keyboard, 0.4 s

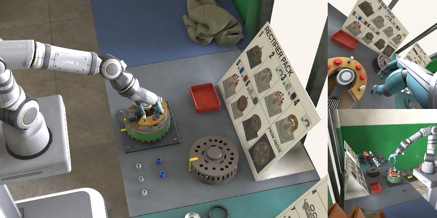R -67 1122 935, 0 100 0, 97 0 -23, 23, tips 13 21 105, 20 57 105, 6 57 105. Base. Camera 1279, -2 76 65, 100 2 0

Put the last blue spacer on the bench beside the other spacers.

> a15 w44 e15 x1
